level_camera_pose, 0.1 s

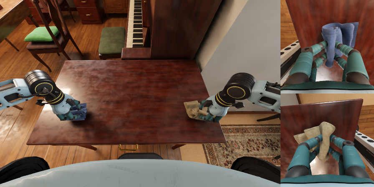R 306 519 200, -3 100 -6, -6 -6 -100, 4, tips 18 -13 132, 19 8 132, -19 4 131, -19 -23 131. L -311 517 203, 3 100 -9, -1 9 100, 8, tips 19 19 131, 19 -5 132, -19 -3 132, -19 20 131. Base. Head 0 58. Camera 703, 0 85 53, 100 0 0
R577630300497600494494494400004t500500500i500500500m500500500r500500500 L422629301503600491499509600008t500500500i500500500m500500500r500500500 B500500500 E500500

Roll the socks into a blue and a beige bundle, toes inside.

R576628310499597477496477403000t500527484i500461471m500466473r500536481 L421628310502597475493525596000t500475488i500534473m500537470r500462478
